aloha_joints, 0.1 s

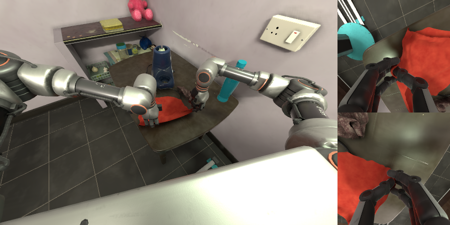R joints 67 52 -72 103 -104 92 4, 499 -261 78, 0 1 -100, -71 -71 -1, 0, tips 0 -7 144, 23 -5 144, 0 9 149, -23 -3 144. L joints 97 15 -107 122 87 -73 -82, 440 -1 96, 0 -1 -100, 99 -13 0, 0, tips 0 6 144, 23 4 144, 0 -10 149, -23 6 144. Torso joints 595. Base. Head -12 53. Camera 122 -16 596, 58 -13 -80, -21 -98 0
[1.685, 0.267, -1.875, 2.128, 1.518, -1.275, -1.423, 0.00, 0.000, 0.006, 0.144, 0.023, 0.004, 0.144, 0.000, -0.010, 0.149, -0.023, 0.006, 0.144, 1.167, 0.903, -1.254, 1.806, -1.810, 1.613, 0.071, 0.00, 0.000, -0.007, 0.144, 0.023, -0.005, 0.144, 0.000, 0.009, 0.149, -0.023, -0.003, 0.144, 0.595, 0.000, 0.000, 0.000, -0.216, 0.933]

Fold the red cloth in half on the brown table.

[1.687, 0.266, -1.871, 2.119, 1.525, -1.277, -1.425, 0.00, 0.000, -0.004, 0.139, 0.023, 0.004, 0.144, 0.000, 0.004, 0.144, -0.023, 0.006, 0.144, 1.179, 0.882, -1.251, 1.779, -1.806, 1.625, 0.081, 0.00, 0.000, 0.003, 0.139, 0.023, -0.005, 0.144, 0.000, -0.004, 0.144, -0.023, -0.003, 0.144, 0.595, 0.000, 0.000, 0.000, -0.216, 0.933]
